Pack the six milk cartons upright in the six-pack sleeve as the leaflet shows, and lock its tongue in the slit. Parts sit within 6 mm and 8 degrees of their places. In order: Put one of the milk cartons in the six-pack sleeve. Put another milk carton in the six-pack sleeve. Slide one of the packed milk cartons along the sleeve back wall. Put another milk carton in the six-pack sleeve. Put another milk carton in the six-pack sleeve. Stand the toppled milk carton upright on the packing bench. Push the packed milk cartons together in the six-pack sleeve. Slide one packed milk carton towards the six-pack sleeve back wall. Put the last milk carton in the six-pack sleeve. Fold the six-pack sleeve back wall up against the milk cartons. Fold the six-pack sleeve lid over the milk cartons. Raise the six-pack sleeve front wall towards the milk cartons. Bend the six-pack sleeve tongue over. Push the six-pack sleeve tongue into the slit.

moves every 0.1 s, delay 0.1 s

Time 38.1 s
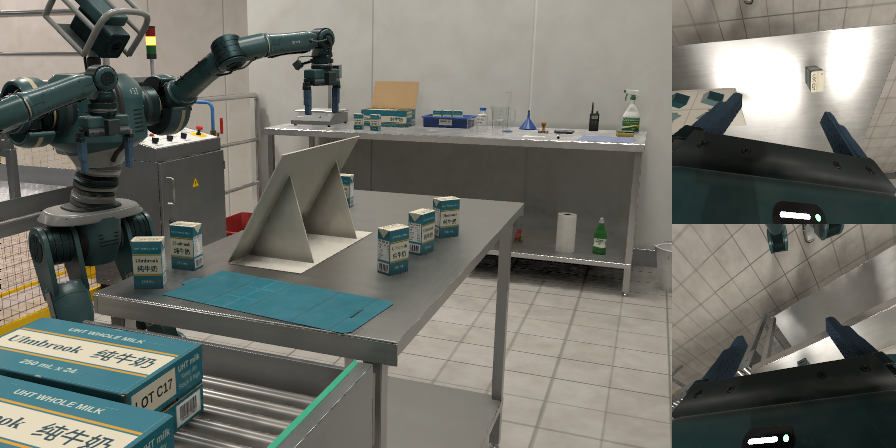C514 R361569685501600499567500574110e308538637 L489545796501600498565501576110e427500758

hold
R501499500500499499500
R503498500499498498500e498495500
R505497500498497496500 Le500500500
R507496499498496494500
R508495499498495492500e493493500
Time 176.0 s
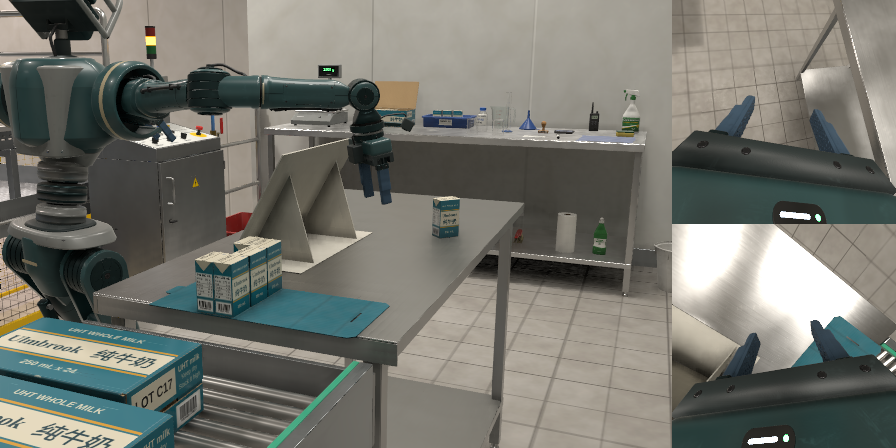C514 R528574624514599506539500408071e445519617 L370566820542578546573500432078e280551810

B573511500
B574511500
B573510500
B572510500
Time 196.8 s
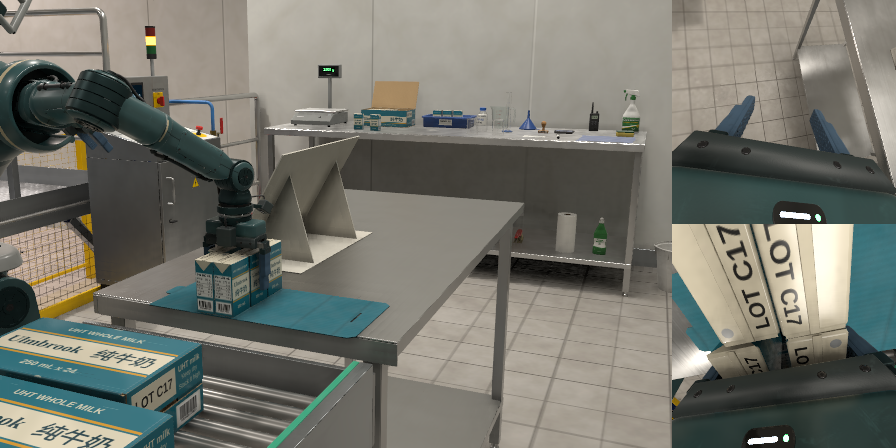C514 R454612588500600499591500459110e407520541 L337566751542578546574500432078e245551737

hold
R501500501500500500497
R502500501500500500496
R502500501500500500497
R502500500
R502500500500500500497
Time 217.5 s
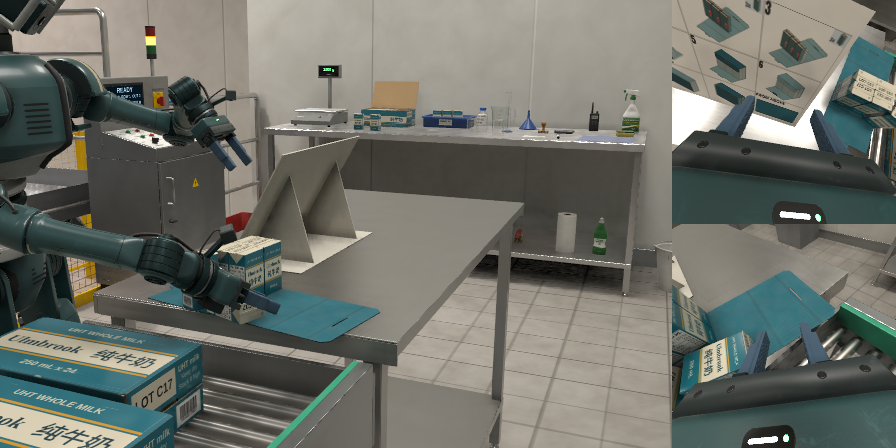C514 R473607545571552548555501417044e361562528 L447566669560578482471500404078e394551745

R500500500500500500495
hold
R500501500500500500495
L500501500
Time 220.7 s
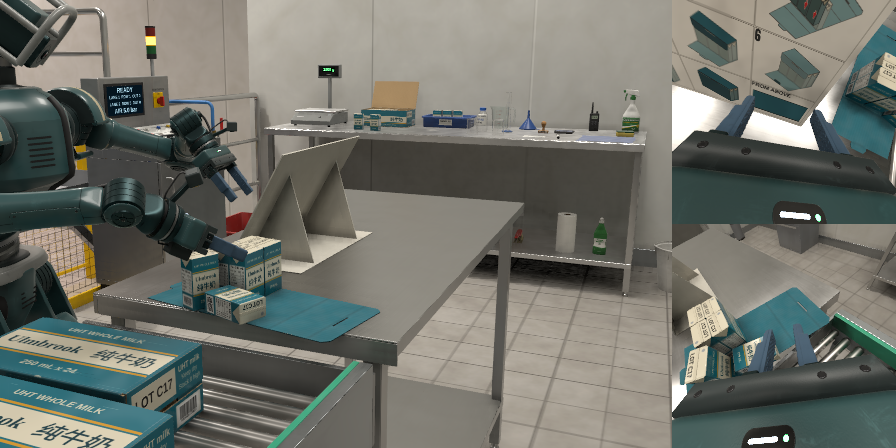C514 R460578544571552547555500417032e346557511 L447584669560578482471500404078e393568745

R489491519491496512500
R490498521490496514505
R490501521489496514500
R489501521489496514505
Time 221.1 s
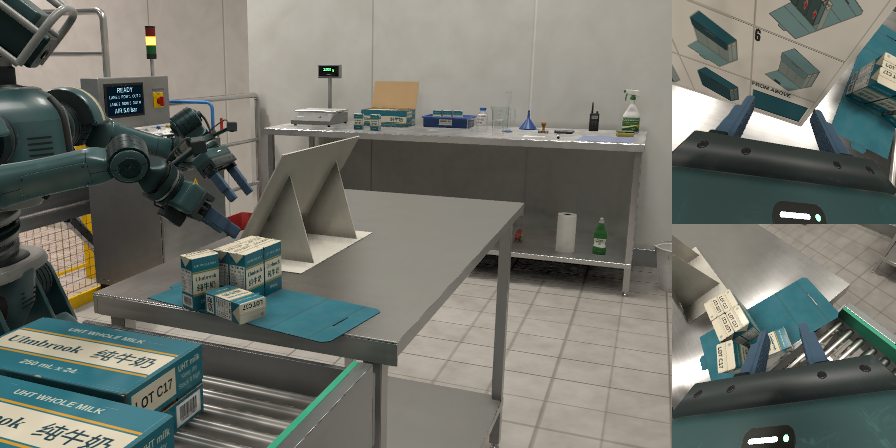C514 R455575552558570542560499420042e352553513 L447584669560578482471500404078e393568745

R489500521489496514500
R489499520489496514505
R489500519489496514500
R489500518489496514504
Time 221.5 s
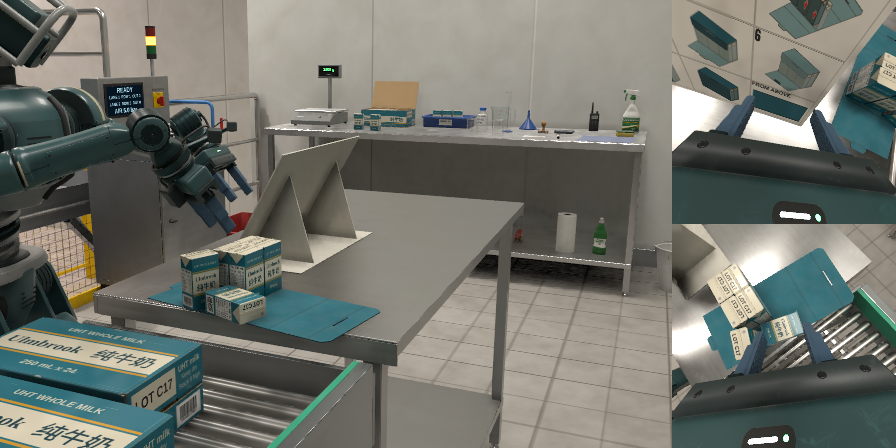C514 R450575561540586532564498423052e361549517 L447584669560578482471500404078e393568745

R490499517489497513500
R491498516490497512503
R492499514492497510500
R493500511494497508500
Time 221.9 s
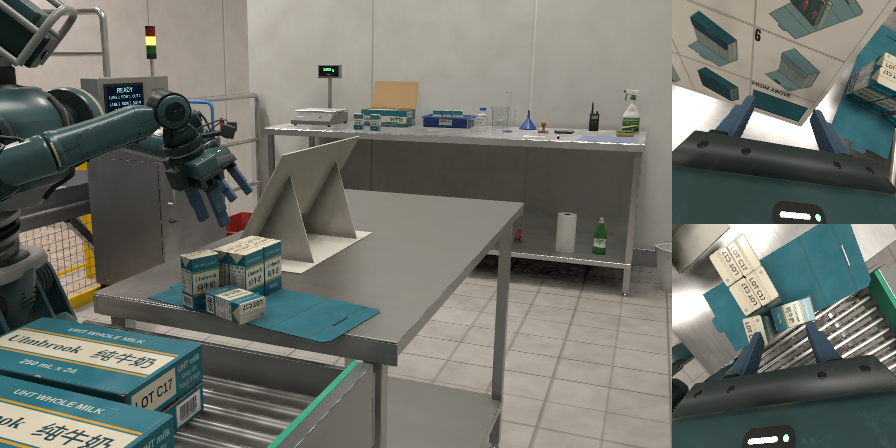C514 R447574567525595521568499426059e369545521 L447584669560578482471500404078e393568745

R495499508495498506500
R496499506496499505500
R498499504
R499500502500500501504
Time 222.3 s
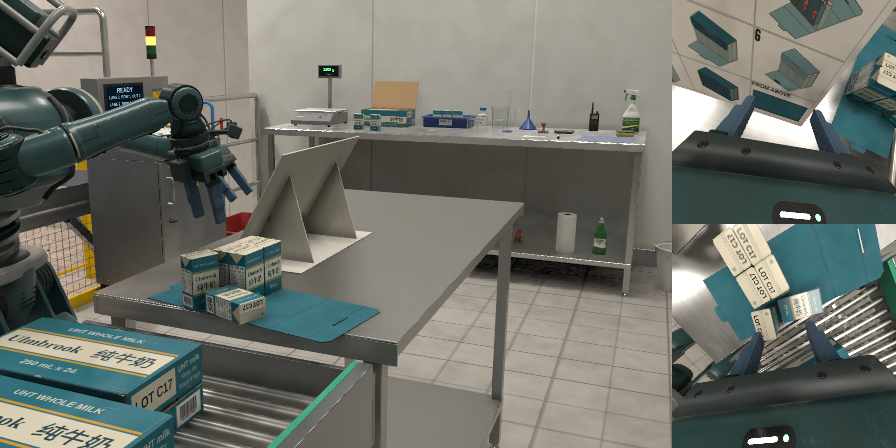C514 R444574571514598513570499428059e374543526 L447584669560578482471500404078e393568745

hold
R500500499500500500497
R500500500
R500500500
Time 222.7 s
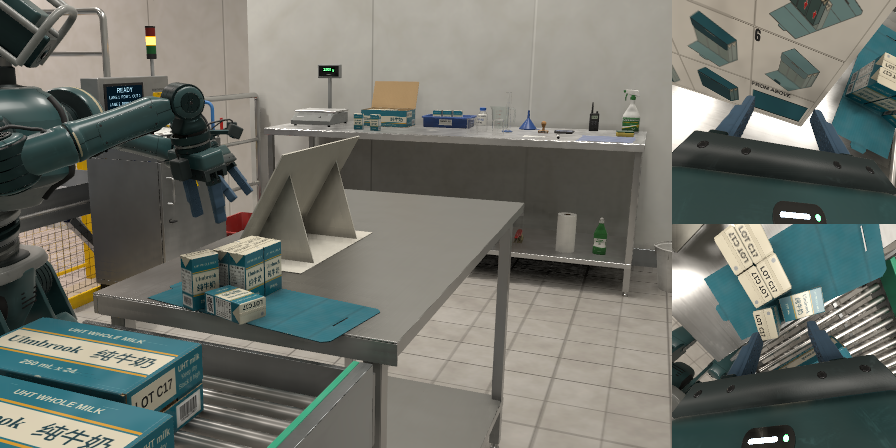C514 R444574571514598513570500428060e374543526 L447584669560578482471500404078e393568745

hold
hold
R499501501500502501500
R498501503500504501500
R498501506500505501500
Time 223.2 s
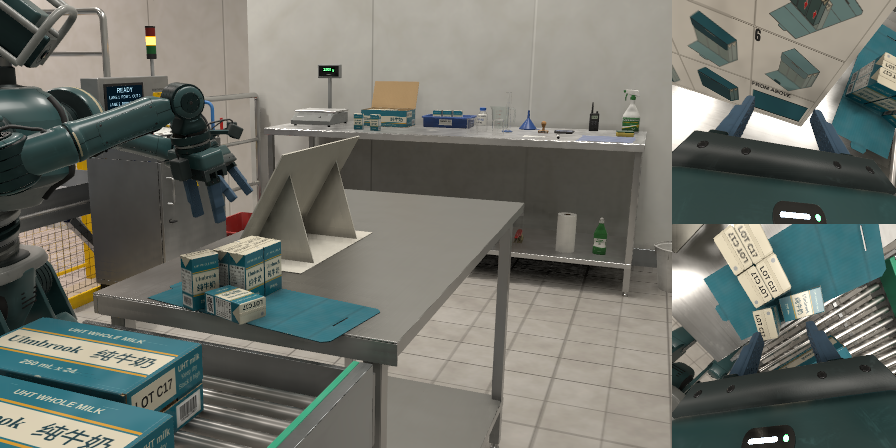C514 R444574572513598513568500427060e374543526 L447584669560578482471500404078e393568745

R497501508500507501500
R496502509499509501500
R495502510499510502500
R495502512499512502500
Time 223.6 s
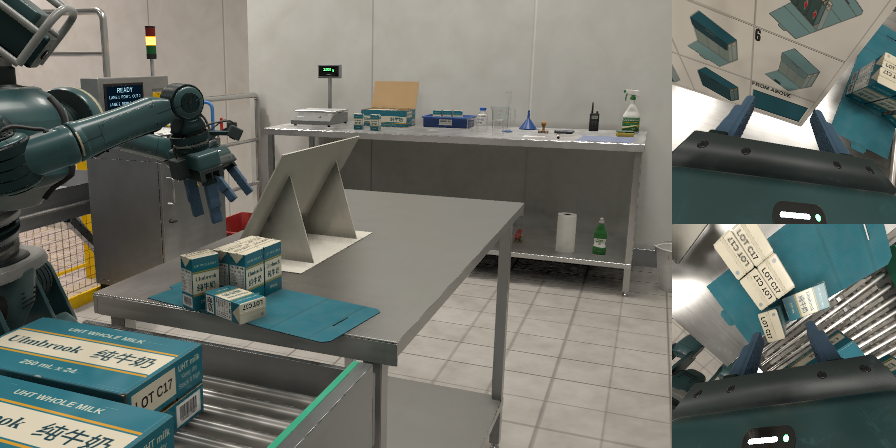C514 R443575574513598511561501421060e375543527 L447584669560578482471500404078e393568745

R494502513499514502500
R493503514499516503500
R492503516499517503500
R492503517499518503500
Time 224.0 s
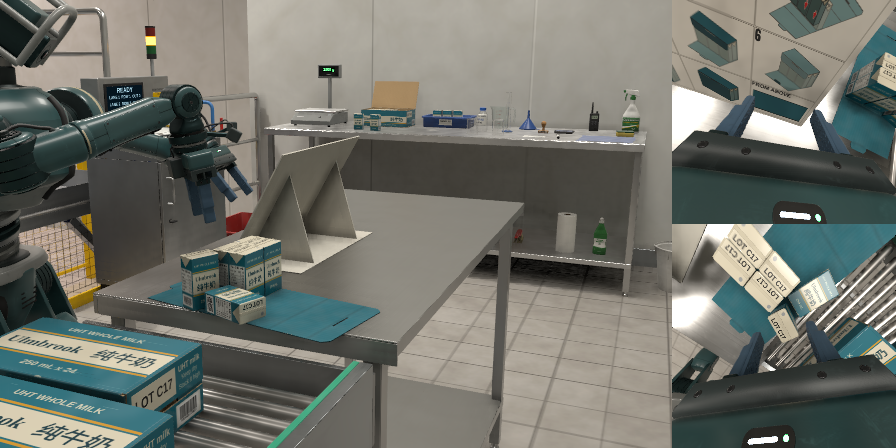C514 R440576580511599506541501409060e378543529 L447584669560578482471500404078e393568745

R492503517499518503500e507496508
R492503516499518503500
R493503516499517503500
R492504517499517503500
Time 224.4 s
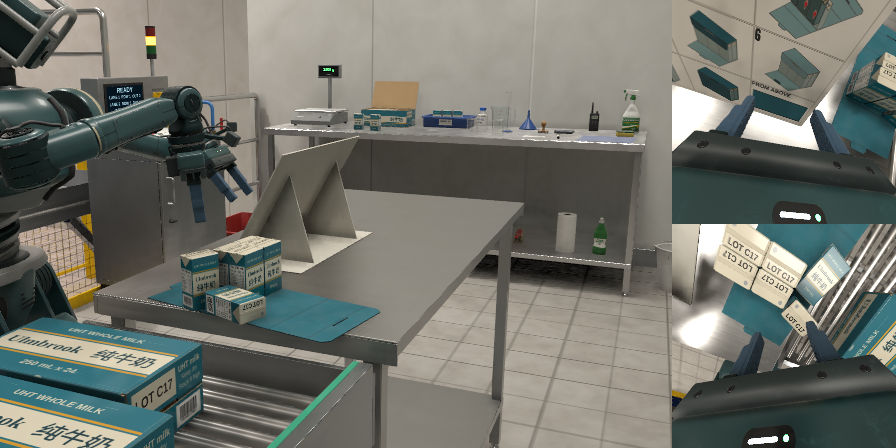C514 R436577587509600502516501401060e381542533 L447584669560578482471500404078e394568745

R492504517499518503500
R492503517499518503500
R492503516499518503500
R492503517499518503500e508493511
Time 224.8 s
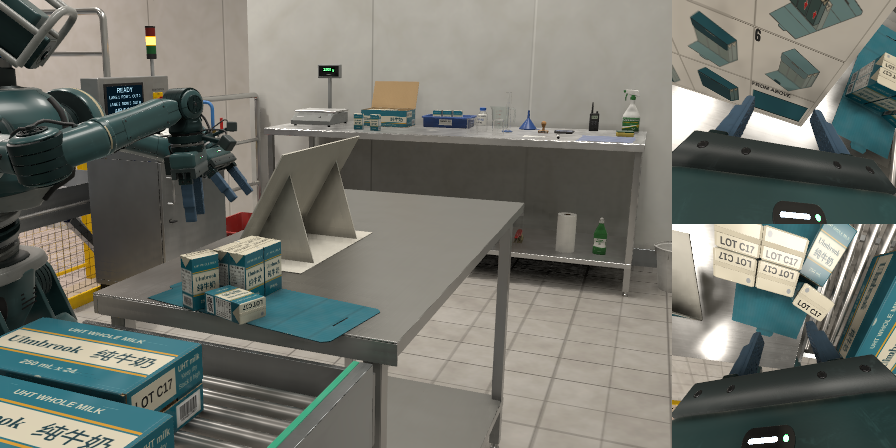C514 R433579593505600499493499400060e384542536 L447584669560578482471500404078e394568745

R492503517499518503500e507488511
R492503517499518503500
R492503517499518503500
R492504518499517503500
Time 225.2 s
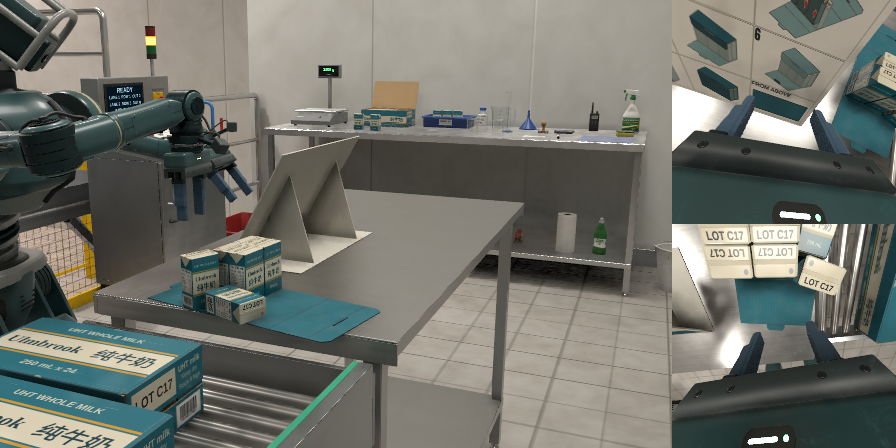C514 R430580600500600497467497406060e387539541 L447584669560578482471500404078e394569745

R494507519499515503500
R501516523499511502500
R508525528499507501500
R513532531
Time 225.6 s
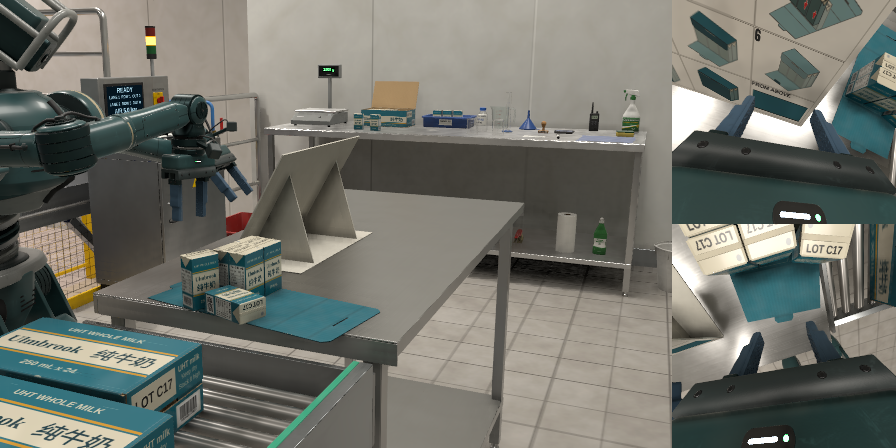C514 R428585610495600495447493416060e393541551 L447584669560578482471500404078e394569745

R515534531
R513536526
R510535519
R506533510
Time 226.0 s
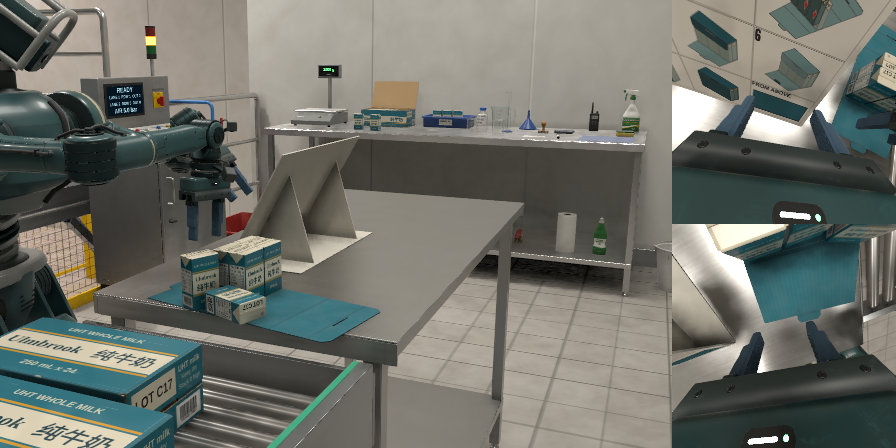C514 R433600622494600495445492417060e397548562 L447584669560578482472500404078e394569745

R503531504
R502528501
R501524500
R500519500
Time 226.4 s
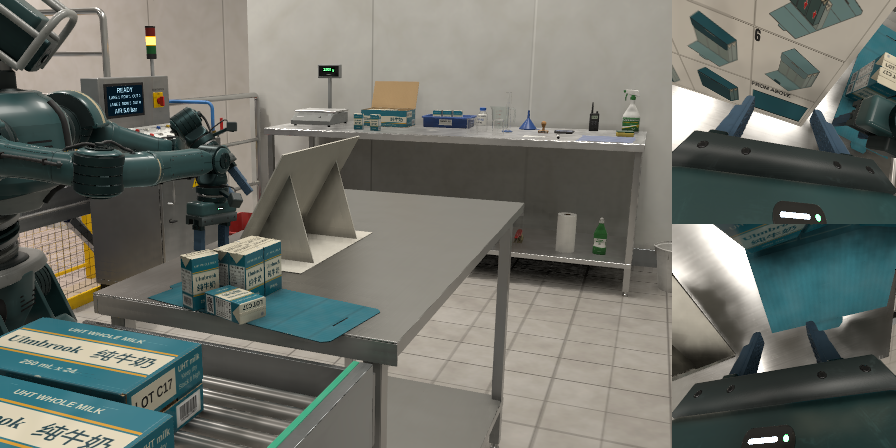C514 R435613624495600495445493416060e397554564 L447584669560578482471500404078e394569745

R499514500
R499508500
hold
hold
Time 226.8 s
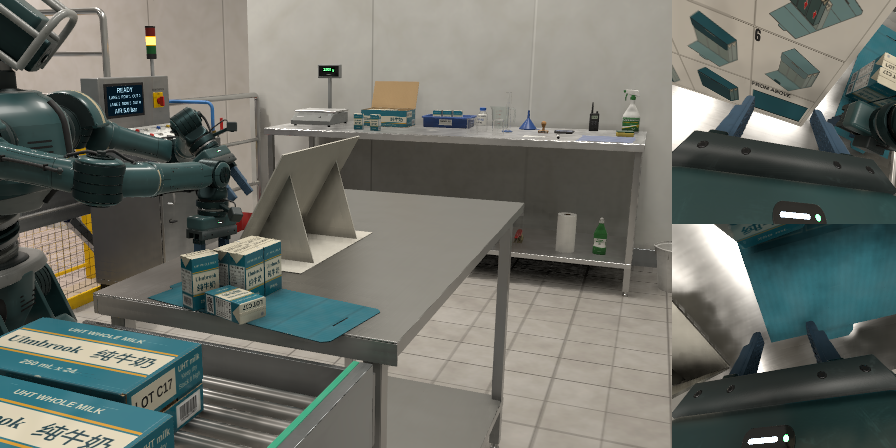C514 R434618624495600495446493416060e397556564 L447584669560578482471500404078e394569745

R500500500
hold
R500501500
hold
R500503500
R500503500
R500504500
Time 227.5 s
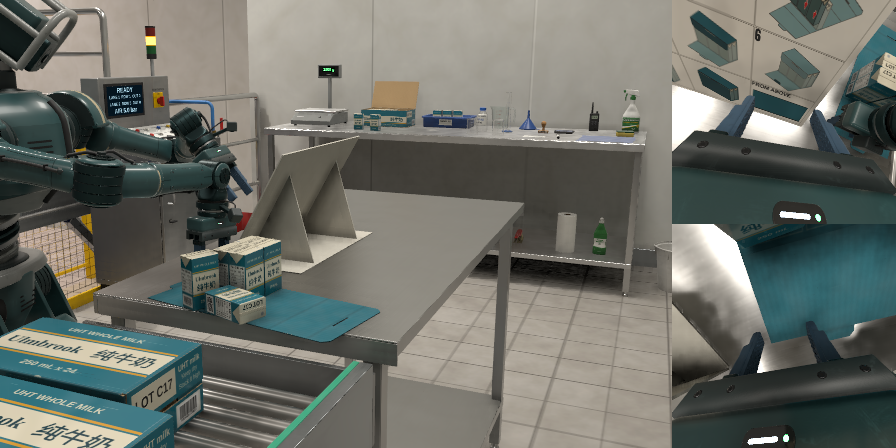C514 R434618624495600495445493416060e396556564 L447584669560578482471500404078e394569745

R500503500
R499503500
R500500500
hold
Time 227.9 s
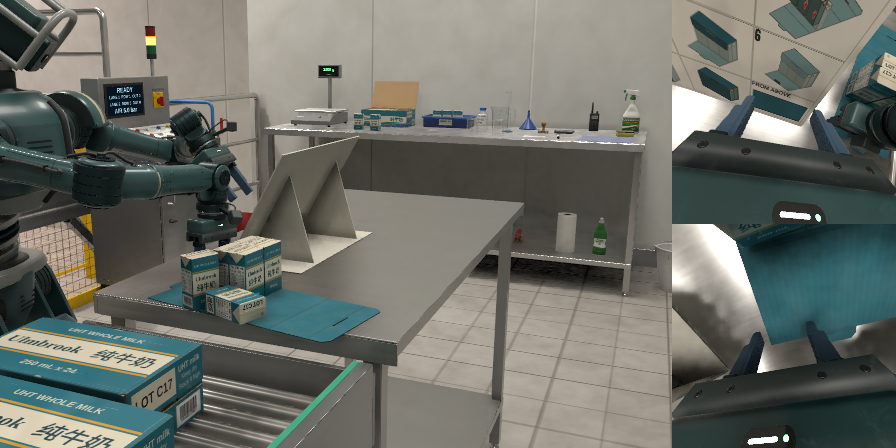C514 R434619624495600495445493416060e396557564 L447584669560578482471500404078e394569745

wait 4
R499500500
R499501499
R499501498
R498501498
